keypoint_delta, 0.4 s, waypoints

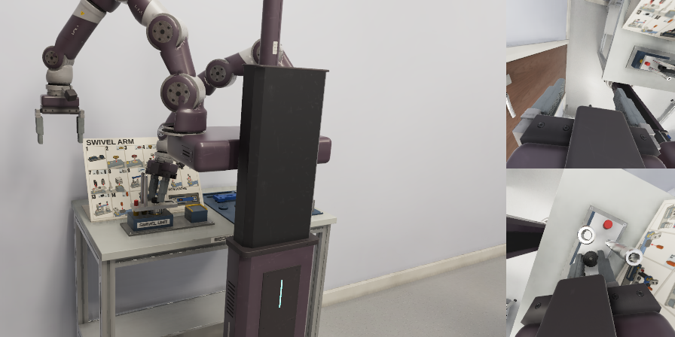R -296 454 1410, -12 95 -28, -91 0 41, 27. L -533 239 1229, 0 100 -1, 86 1 51, 94. Base. Camera 551, 2 23 97, 100 -7 0

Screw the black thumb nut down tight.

R521500472426500532494500569 L499500499500500501500501501 B501500500
